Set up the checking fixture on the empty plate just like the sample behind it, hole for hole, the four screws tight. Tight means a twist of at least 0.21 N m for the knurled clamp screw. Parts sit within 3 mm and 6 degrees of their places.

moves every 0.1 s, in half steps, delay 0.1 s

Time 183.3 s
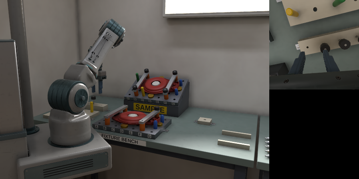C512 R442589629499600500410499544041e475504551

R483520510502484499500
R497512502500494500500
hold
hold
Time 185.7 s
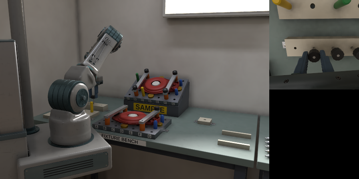C512 R440593631500600501407500536027e474507553

R502444499
R502436496500496500500e504480485
R513432488500470500500
R528436477500440500500
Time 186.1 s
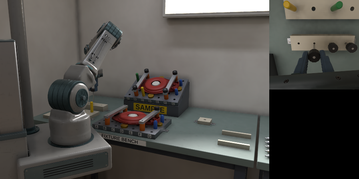C512 R442580629500600501403500523027e475502550

R541450465498420501500
R550466456498410501500
R556480451499406498500e561490455
R558486450499406498500
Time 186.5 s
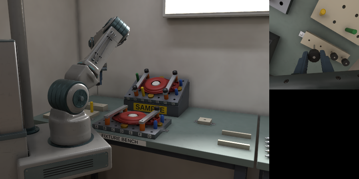C512 R450574622500600501405500469027e485498541

R555490450500406500500
R555494450500406500500
R558496450500406500500e562508452
R556498451497406500500e563516454
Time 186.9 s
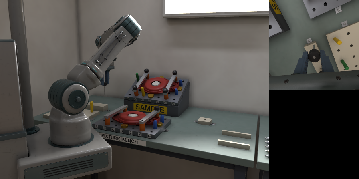C512 R462572611500600501444501417027e497498531

R556500451499406498500e560518453
R556502451500406500500e558518450
R557502449500406500500e557522449
R558504450498406501500e554526448
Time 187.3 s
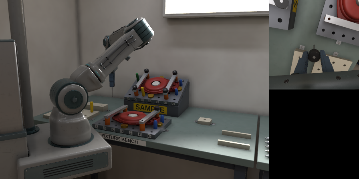C512 R475573600499600501516501401027e509502520

R556506451499406498500e552530449
R556508451499408498500e549534449
R551514455500414500500e546536451
R543518461498424501500e541536458
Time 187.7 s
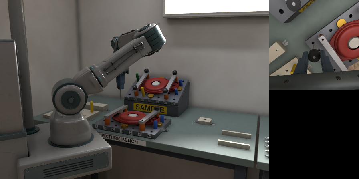C512 R485575591500600500566500425027e519509509

R527522476500448500500
R512522489500476500500
R502514499500494500500
hold
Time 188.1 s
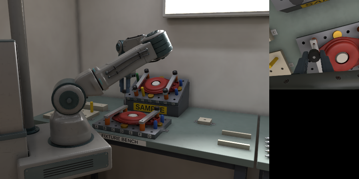C512 R488579588499600500582501442027e523513506

R500500500
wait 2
R500504500
R500508500502500499500
R499512498
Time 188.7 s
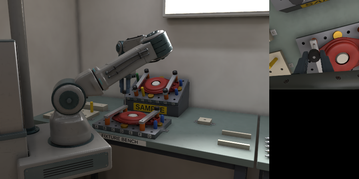C512 R488580588500600501582500442027e523513506

R499512498
R500512500
R501512502
R500512500
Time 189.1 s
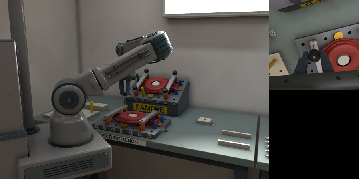C512 R488582588500600501581501442027e523514506

R500512500
R500512500
R500512500
hold
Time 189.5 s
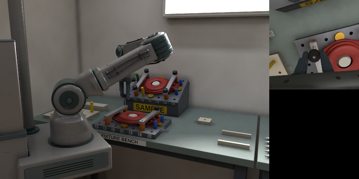C512 R488585588500600501581500442027e524515507

hold
hold
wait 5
R500514500
R500528500
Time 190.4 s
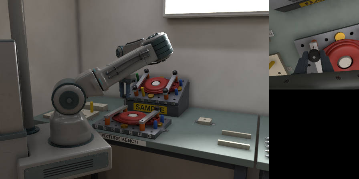C512 R488586588500600501581500442027e524515507

R500540500e509524506
R499540498
R499534498
R500520500
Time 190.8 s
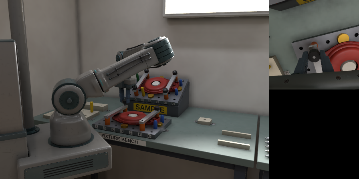C512 R488594588500600501581500442027e525519508

R500510500
R500504500501508502500
R500504500501546502500
R500504500501588502500e490478500
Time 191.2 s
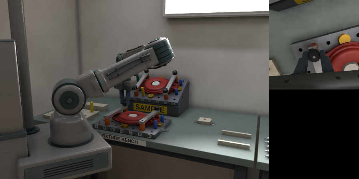C512 R488595588500600501574501433027e525518508

R500504500500614503500
R500504500500620503500e482468503
R500504500498620501500
R500504500500620500500e476462505
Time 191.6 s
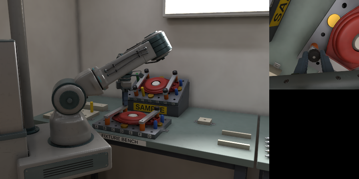C512 R488595588499600501503501400027e521511509

R499504498500620500500
R499504498500620503500e474462505
R499504498500620503500
R499504498498620501500e469464508
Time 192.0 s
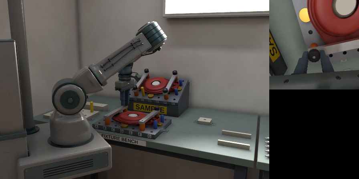C512 R488595588499600501428501431027e516503509

R499504498498620501500
R499504498498620501500e465464510
R499504498498620501500
R499504498498620501500e461466511
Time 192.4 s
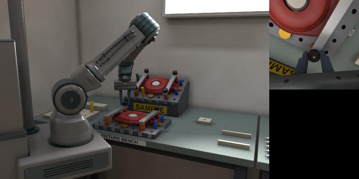C512 R488595588500600501400500508027e508495511

R499504498498620501500
R499504498498620501500e459470512
R499504498498620501500
R499504498500620503500
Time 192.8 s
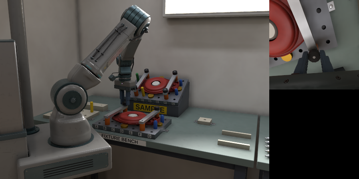C512 R488595588500600501447499585027e500488514

R499504498500620500500e459474512
R499504498500620500500
R499504498498620501500
R499504498500620503500
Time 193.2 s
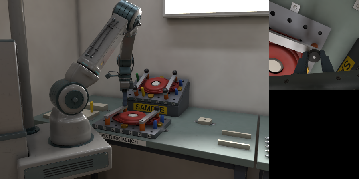C512 R488595588500600501518499598027e491483517

R499504498498620501500e462484513
R499502498500616500500
R499502498500598500500
R499502498500572500500
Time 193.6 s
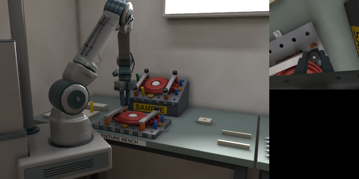C512 R488595588500600501585499552027e483480519

R499502498498540501500
hold
hold
R499502498500500500511
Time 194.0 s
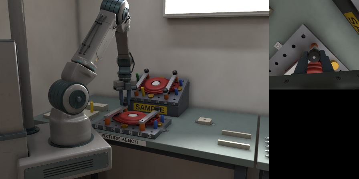C512 R488595588500600501591500542027e481480520

hold
hold
hold
R500500500500492500500
R500500500500454500500e522508493
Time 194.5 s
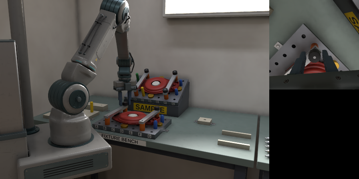C512 R488595588500600501591500542038e482480520

R500500500500412500500
R502500499500386500500
R499500498500382500500
R498500501500382500500e544520485
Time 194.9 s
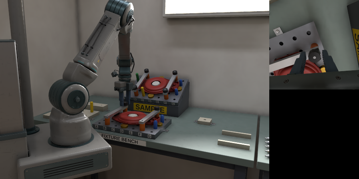C512 R488595588500600501549499587038e488482517

R500500500500382500500
R503500500500382500500
R500500500500382500500e545526487
R498500501502382499500
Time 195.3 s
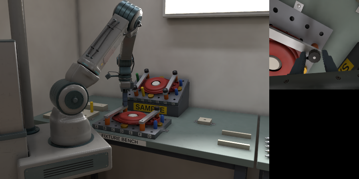C512 R488595588500600501459499591038e497487515

R500500500502382499500e547532486
R499500498500382500500
R500500500500382500500
R501500502500380500500e540536490
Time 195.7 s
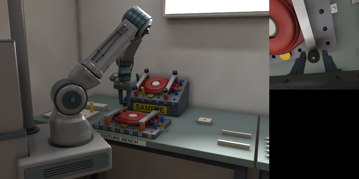C512 R488595588499600501408499540038e506493512

R500500500502380499500
R502502499499382498500e540540490
R499500498499382498500
R500500500500382500500e535542494
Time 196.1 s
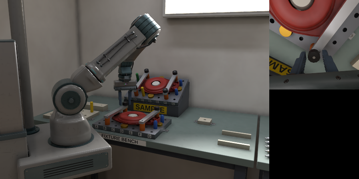C512 R488595588500600501414500449038e514501510

R500500500502382499500
R502500499502382499500e531542495
R498500501500382497500
R500500500499382498500e526544498
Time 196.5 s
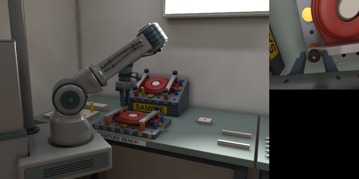C512 R488595588499600501470501405038e520509509

R500500500500382500500
R500500500500382500500e524542495
R500500500502386499500
R500500500500404497500
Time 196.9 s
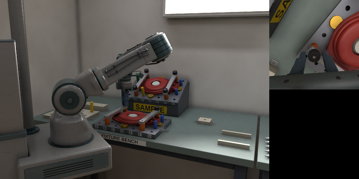C512 R488595588499600501558501419038e524518508

R500500500500430500500e510522500
R500500500500462500500
R500500500500486500500
hold
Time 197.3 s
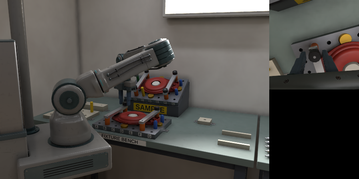C512 R488595588499600501581501442038e526520508

R500500500500500500462
hold
hold
hold
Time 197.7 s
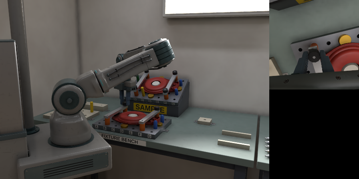C512 R488595588500600501582501442027e526520508

R500500500500508500500
R500500500500546500500
R500500500500590500500e488476501
R500500500501614502500
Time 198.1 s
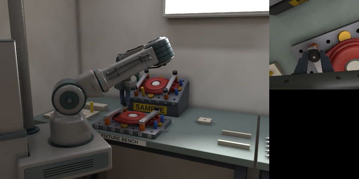C512 R488595588500600501560501420027e524517508

R500500500501618502500
R500500500498618501500e480462503
R500500500498618501500
R500500500501618502500e477464502
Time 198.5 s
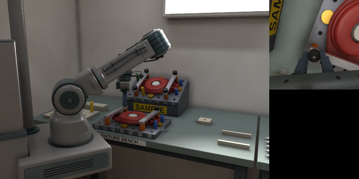C512 R488595588500600501471501404027e520510509

R499500498500620500500
R499500498500620500500e472462506
R499500498498618501500
R499502498500618503500
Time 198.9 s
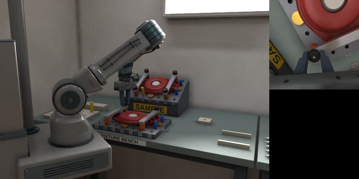C512 R488595588500600501414500448027e514502510

R499502498500618500500e464462509
R499502498498618501500
R499500498498618501500
R499500498498620501500e460466510
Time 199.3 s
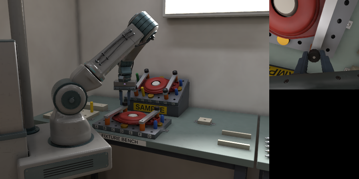C512 R488595588500600501404499529027e506494512

R499500498498620501500
R499502498498618501500
R499502498500618500500e459470512
R499502498500618500500
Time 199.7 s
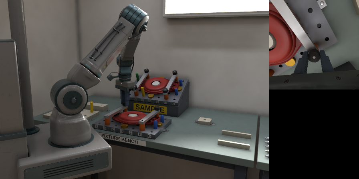C512 R488595588500600501457499590027e498487514

R499502498498618501500
R499502498498618501500e459478512
R499500498500618500500
R499500498500618500500
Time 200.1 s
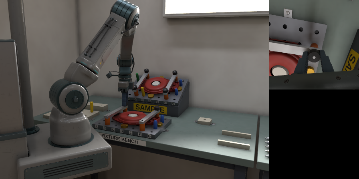C512 R488595588500600501538499592027e489483517

R499500498498614501500e464486512
R499500498500596500500
R499500498500570500500
R499500498500538500500
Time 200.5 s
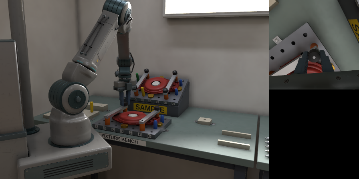C512 R488595588500600501590499544027e483480519

R499500498500514500500
hold
hold
R499500498500498500511
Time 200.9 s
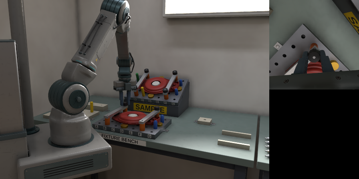C512 R488595588500600501591499542027e482480520

hold
hold
hold
R500500500500476500500
R500500500500430500500e528510492
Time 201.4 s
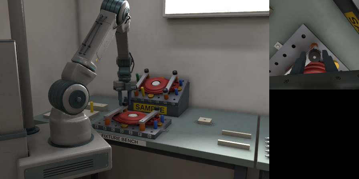C512 R488595588500600501590499543038e482480519

R500500500500396500500
R502500499500384500500
R500500500500382500500e542520486
R500500500500380500500
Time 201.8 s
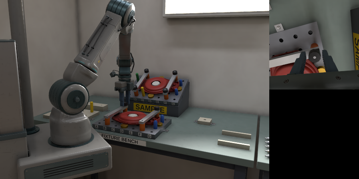C512 R488595588500600501530499595038e490483517

R500500500500382500500e547524486
R500500500500382500500
R500500500500382500500
R500500500502382499500e545530487
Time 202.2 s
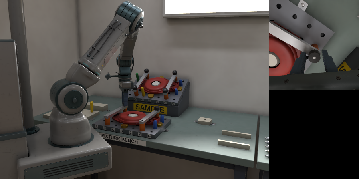C512 R488595588500600501459499591038e499488514

R500500500502382499500
R500500500500382500500
R500500500499382498500e540538490
R500500500499382498500
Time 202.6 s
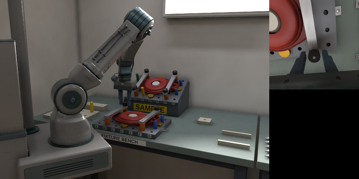C512 R488595588500600501402499520038e508495512

R500500500500382500500
R500500500500380500500e538540492
R500500500502380499500
R502500499502382499500e534542492
